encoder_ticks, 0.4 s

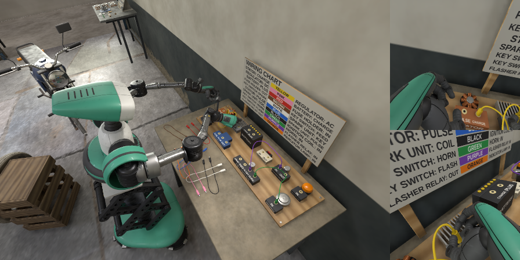R joints 92 4 -99 56 28 -67 149, 753 5 67, 65 33 -69, 49 -87 5, 1, tips 19 35 106, 19 55 107, 7 45 63, -10 43 56, -22 42 51. L joints 86 49 -76 84 60 -40 83, 713 177 133, 29 -63 -72, -91 -42 -1, 11, tips 17 -28 107, 18 -66 108, 7 -43 74, -10 -40 66, -22 -39 59. Torso joints 205. Base. Camera 150 -766 984, 26 65 -72, 89 -45 -8
3097,2092,920,2685,2366,1285,3742,1,19,35,106,19,55,107,7,45,63,-10,43,56,-22,42,51,3023,2607,1187,3006,2732,1591,2989,11,17,-28,107,18,-66,108,7,-43,74,-10,-40,66,-22,-39,59,205,0,0,2048

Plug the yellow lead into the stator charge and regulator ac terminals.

3081,2067,903,2643,2318,1307,3775,0,21,53,96,22,38,94,7,45,63,-10,43,56,-21,42,51,3023,2607,1187,3006,2732,1591,2989,12,18,-28,106,18,-66,108,7,-43,74,-10,-41,65,-21,-39,59,205,0,0,2048
